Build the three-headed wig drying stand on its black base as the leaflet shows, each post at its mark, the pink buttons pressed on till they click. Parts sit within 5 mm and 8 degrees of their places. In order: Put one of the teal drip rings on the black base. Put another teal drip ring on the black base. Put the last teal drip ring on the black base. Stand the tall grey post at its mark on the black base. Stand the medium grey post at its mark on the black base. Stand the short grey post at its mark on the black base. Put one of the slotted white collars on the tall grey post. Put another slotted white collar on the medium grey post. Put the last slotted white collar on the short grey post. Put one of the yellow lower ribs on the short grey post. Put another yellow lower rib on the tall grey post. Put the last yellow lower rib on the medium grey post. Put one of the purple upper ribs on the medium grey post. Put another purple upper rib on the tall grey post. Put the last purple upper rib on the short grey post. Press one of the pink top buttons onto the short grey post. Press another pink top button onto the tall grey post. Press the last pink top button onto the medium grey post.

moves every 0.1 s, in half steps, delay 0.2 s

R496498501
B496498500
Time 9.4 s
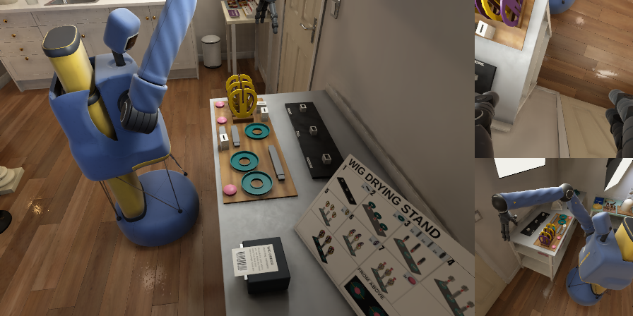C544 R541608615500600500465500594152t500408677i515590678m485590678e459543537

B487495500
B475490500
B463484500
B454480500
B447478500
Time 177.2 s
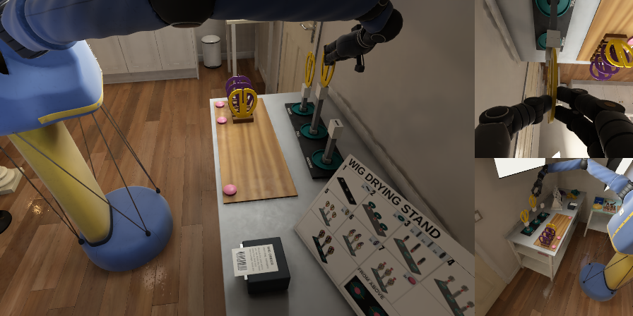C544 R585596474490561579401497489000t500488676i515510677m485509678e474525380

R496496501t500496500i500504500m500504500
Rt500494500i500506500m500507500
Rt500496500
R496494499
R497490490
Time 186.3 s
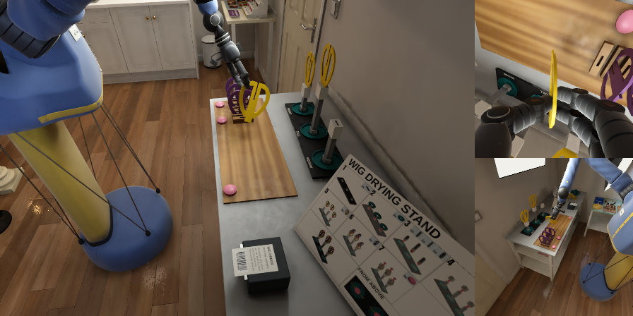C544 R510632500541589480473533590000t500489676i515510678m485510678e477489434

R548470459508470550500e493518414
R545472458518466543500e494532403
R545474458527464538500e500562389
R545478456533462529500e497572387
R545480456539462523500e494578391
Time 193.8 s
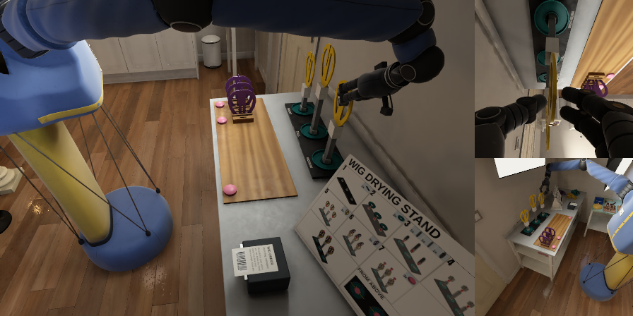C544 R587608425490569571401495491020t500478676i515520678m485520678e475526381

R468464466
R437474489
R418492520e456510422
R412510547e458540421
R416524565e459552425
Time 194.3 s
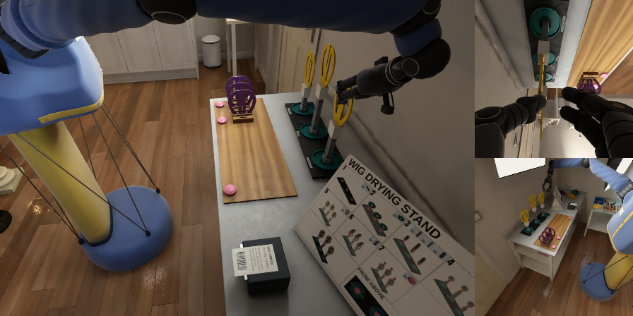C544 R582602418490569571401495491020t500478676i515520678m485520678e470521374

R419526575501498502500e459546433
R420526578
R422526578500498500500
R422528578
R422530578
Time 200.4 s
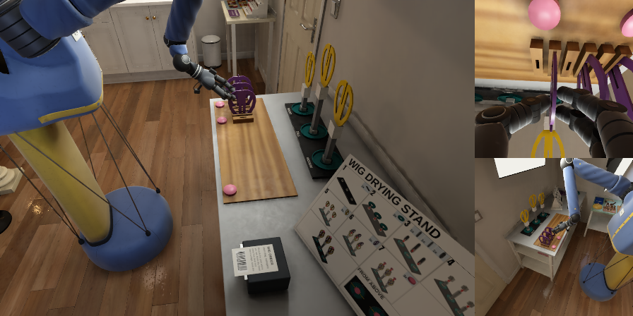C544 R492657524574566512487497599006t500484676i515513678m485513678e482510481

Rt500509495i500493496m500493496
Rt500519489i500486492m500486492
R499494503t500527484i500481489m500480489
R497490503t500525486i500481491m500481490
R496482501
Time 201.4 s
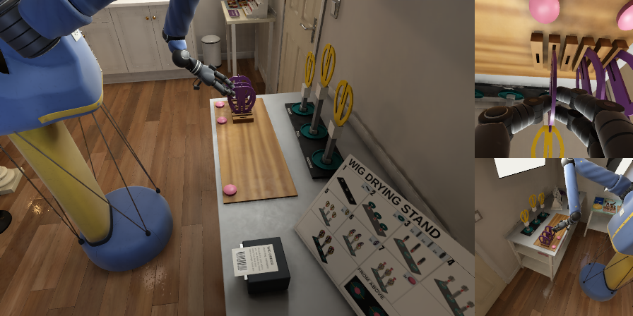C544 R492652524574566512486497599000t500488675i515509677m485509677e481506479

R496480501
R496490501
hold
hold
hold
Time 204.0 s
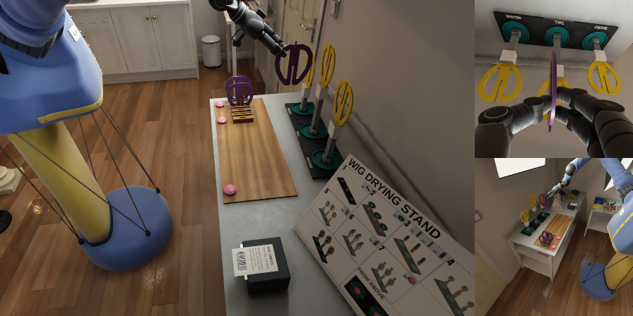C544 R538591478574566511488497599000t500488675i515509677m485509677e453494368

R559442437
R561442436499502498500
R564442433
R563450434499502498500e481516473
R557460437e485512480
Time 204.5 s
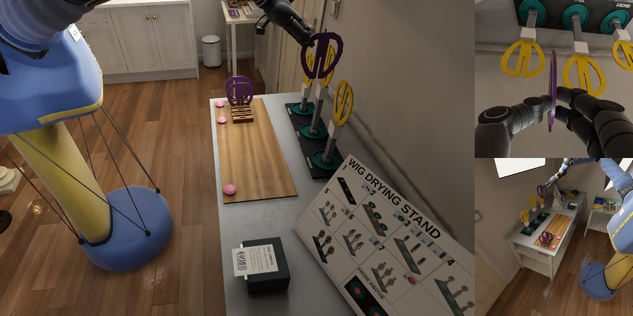C544 R557575458574566510490497599000t500488675i515509677m485509677e448509352

R550468448e489512485
R541478457
R525492473
R510504486
R501514496
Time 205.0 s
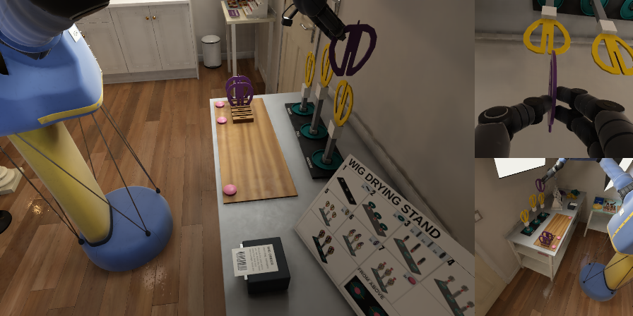C544 R572566442574566509490497600000t500488675i515509677m485509677e444512348

R496514501
R495508504
hold
hold
hold
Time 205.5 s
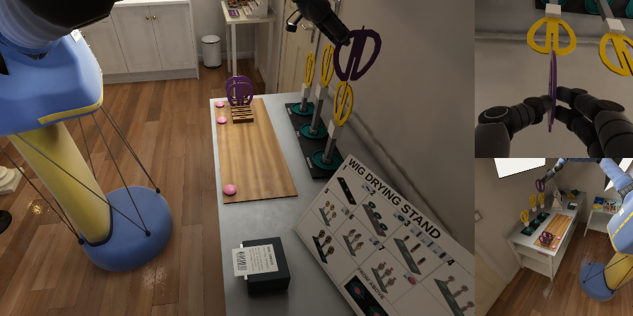C544 R574569440575566509491497600000t500488675i515509677m485509677e445514346

hold
hold
R499494503
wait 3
R497502499501500502500
R498508494501500504500
R497512497
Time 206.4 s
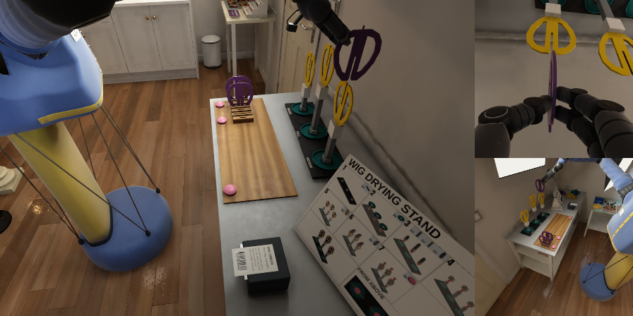C544 R574569440575566509491497600000t500488675i515509677m485509677e445514347

R496514501
R495518504
R497526503
R496536501
R496546501e505542488
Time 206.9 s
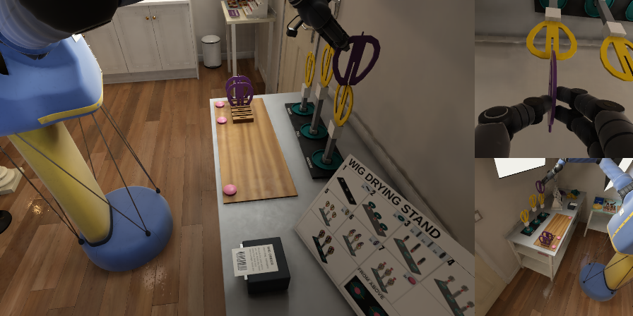C544 R575573440573567509491497600000t500488675i515509677m485509677e445516346

R496550501502498499500
R496550501
R496538501
R495526504
R497516503
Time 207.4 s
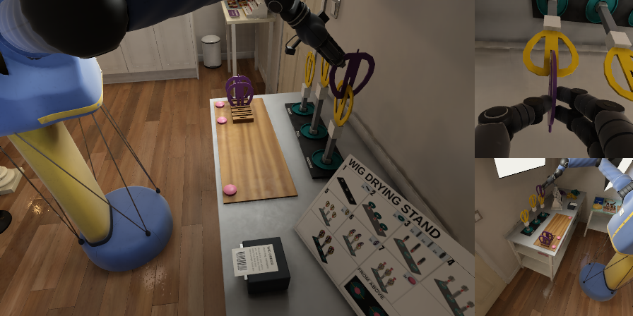C544 R575586440573567510490496599000t500488675i515509677m485509677e446523344

R496514501
R496520499
R496528501
R496540501e501512497
R497548503
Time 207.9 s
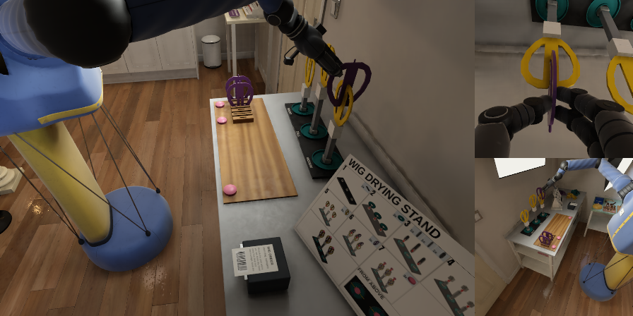C544 R574593440573567510490496599000t500488675i515509677m485509677e446526344

R497546503
R496542499
R497528499
R498516501
R498510501
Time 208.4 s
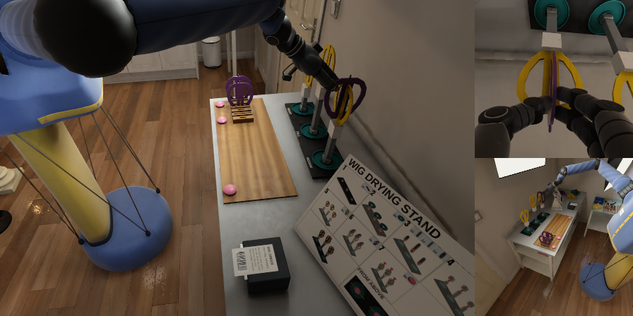C544 R575606440573567510490496599000t500488675i515509677m485509677e447530344

R496508501
hold
R496500501
hold
hold
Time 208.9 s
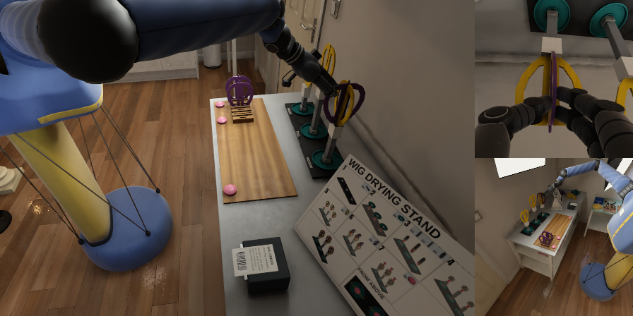C544 R575609439574567510490496599000t500488675i515509677m485509677e448532343

hold
R499498503t500519491i500484493m500484493
R499496503t500508497i500494498m500494498
Rt500499500i500501500m500501500
R496496501t500498500i500502500m500502500
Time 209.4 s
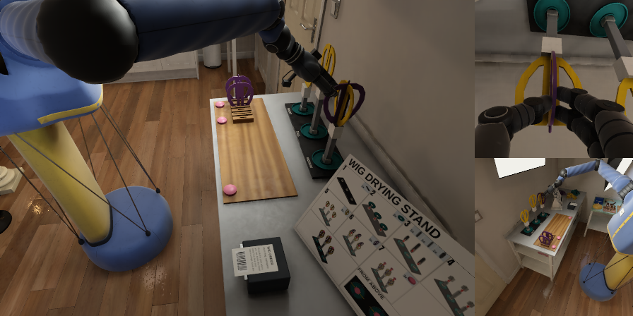C544 R575609440574567510490496599000t500488675i515509677m485509677e448532343

R496496501t500497500i500503500m500503500
R496494501t500497500i500504500m500504500
Rt500491500i500509500m500510500
R494494502t500493500
R486490502
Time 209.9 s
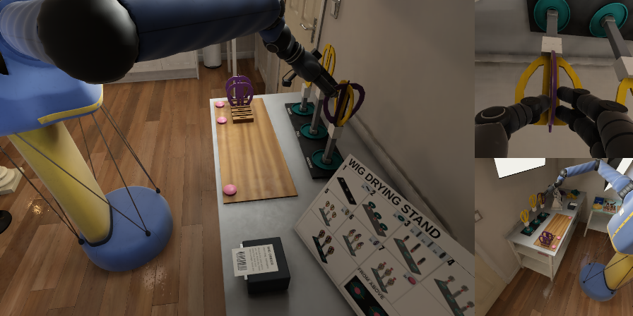C544 R575609439573567510490496599008t500483676i515514678m485513678e448532343

R473484502i500503500
R461478509t500500501e489494491
R449478519
R440492541
R434514561
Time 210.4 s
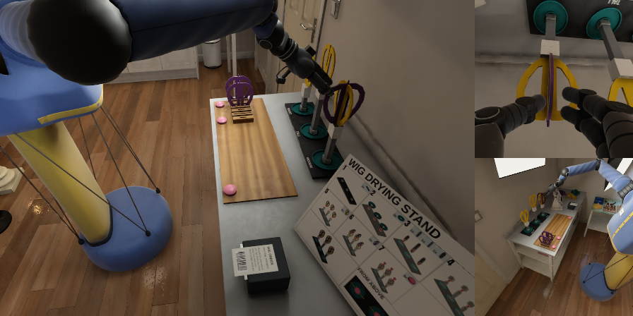C544 R569606440574567511490496599022t500477676i515521678m485521678e446531342

R430524575e528490529
R430526577500498500500e529484533
R428526578e533484538
R427528578499498498500e541486548
R425530581e545484555
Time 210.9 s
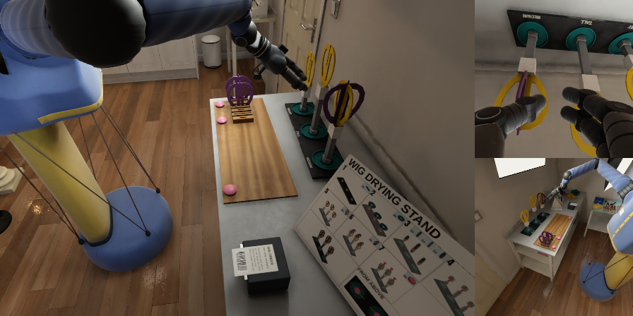C544 R551611457574567511489496599021t500477677i515521678m485521678e450528347

R426530583e551482567
R428530582e554480577
R429530580500498500500e555482585
R429532580e556480595
R429532580e557478612
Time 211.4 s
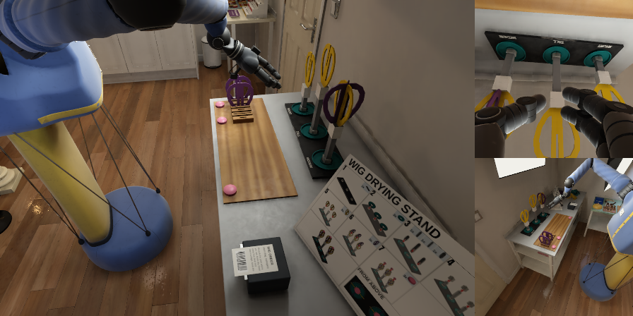C544 R533619479574566512488496599021t500477677i515521678m485521678e464521365

R429534580
R433532578498500501500
R434528576e546488636
R432528570497498499500e538488643
R432528570e533494647
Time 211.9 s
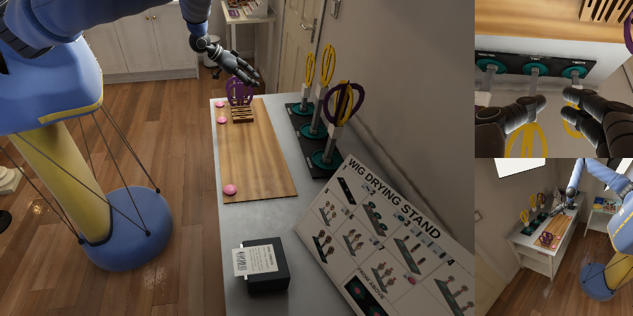C544 R515629500574566512487496599021t500477677i515521678m485521678e480515398

R437532571e526502651
R442532569e518508646
R447528563e508508634
R450524560e495496634
R450526560499500498500e485486642
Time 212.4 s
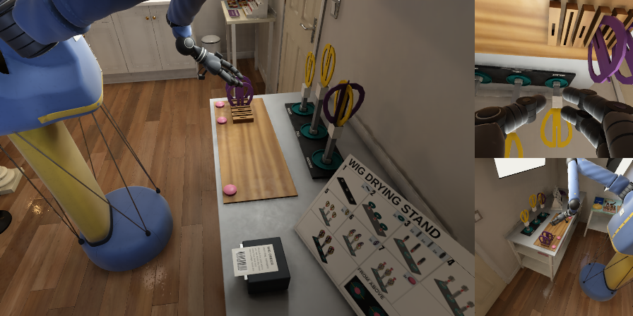C544 R499637518575565513486497599021t500477677i515521678m485521678e487513439

R448526561e473484645
R448526561e470492634
R451526558e469500617
R459526549e468498601
R474524536e468490578
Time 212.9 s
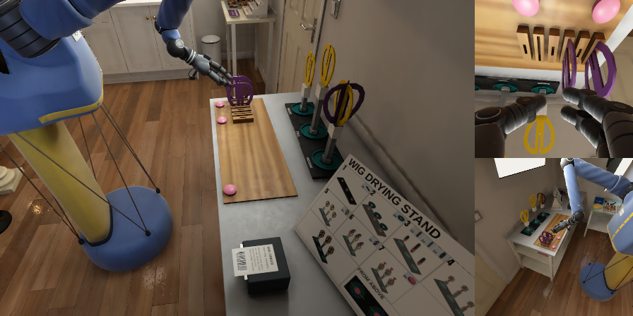C544 R488644533575565513486497599021t500477677i515521678m485521678e482510480

R488518523e474484550
R501514510e485486524
R506508504e495490504
Re502496493
hold
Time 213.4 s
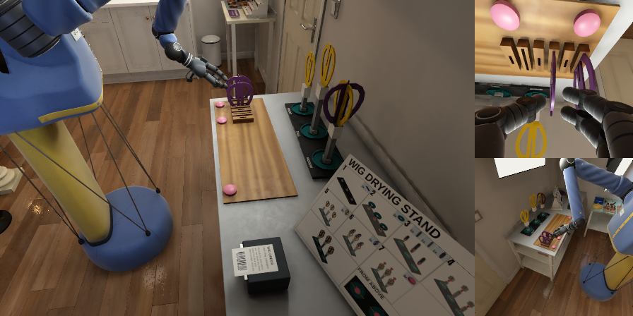C544 R483651541575564513486497599021t500477677i515521678m485521678e473507501

hold
hold
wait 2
R497500499
hold
R496498501
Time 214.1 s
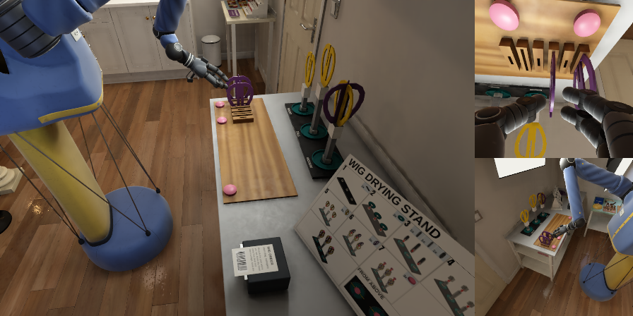C544 R484651541575565513486497599021t500477677i515521678m485521678e473506501

hold
R496498501t500501500i500501500
R502508499501500496500i500499500m500499500e495510518
R506518500501500491500e481514550
R514524504501500491500e474512557
R521522506500500494500e486516534
R522518503501500496500
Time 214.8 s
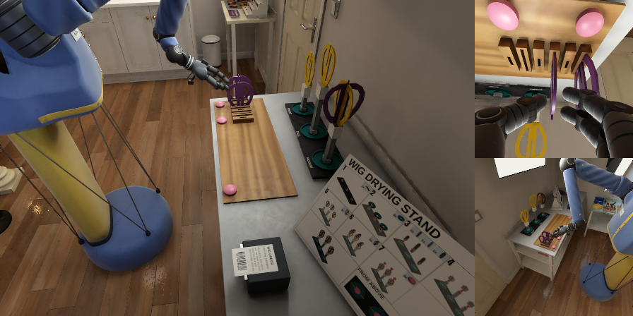C544 R484653541576563513486497599020t500478677i515521678m485521678e470508507

R517514501
R509506501
R500500500
hold
hold
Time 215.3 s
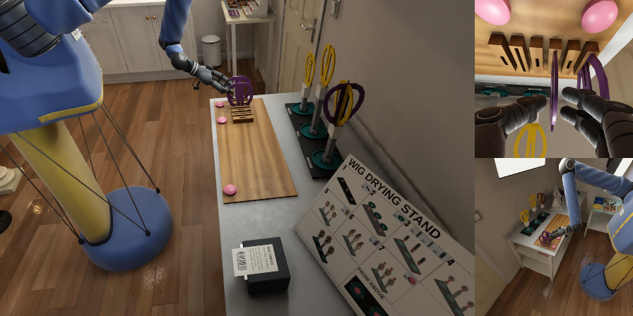C544 R490659541579560514486497599020t500478677i515520678m485520678e469511511

Rt500504500i500498500m500497500
Rt500505500i500496500m500496500
Rt500505500m500496500
Rt500505500i500496500m500496500
Rt500505500i500496500m500496500
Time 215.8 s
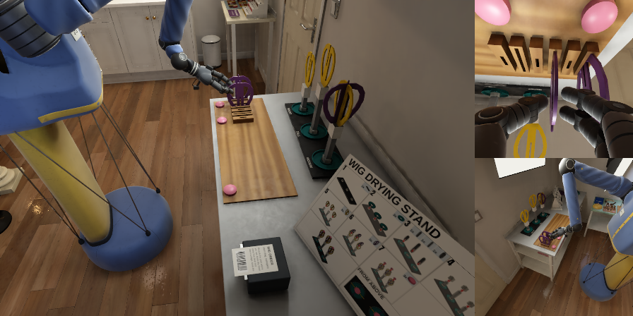C544 R490659541579560514486497599015t500481677i515519678m485518678e470511511

Rt500505500i500496500m500496500
Rt500505500i500496500m500496500
Rt500505500i500496500m500495500
Rt500504498i500498499m500498499
Rt500513493i500491496m500490495
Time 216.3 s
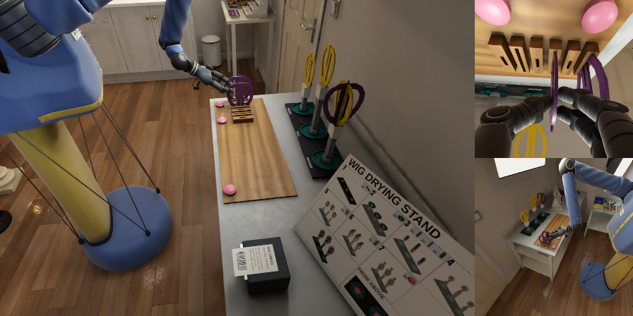C544 R490659541579560514486496599003t500488677i515514678m485513678e470511511

R499498503t500523487i500483492m500483491
R497494503t500526485i500480490m500479490
R497488503i500480491m500480491
R496480501
R496474501
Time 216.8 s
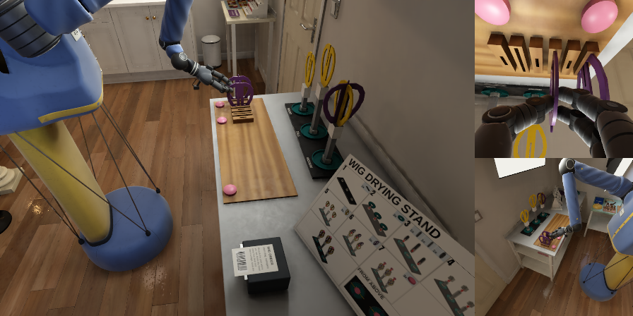C544 R490659542579560514486496599000t500491676i515512677m485512677e469511511

R496468501
R496466501
R496470501e497474484
R497474503e496478489
R497484503
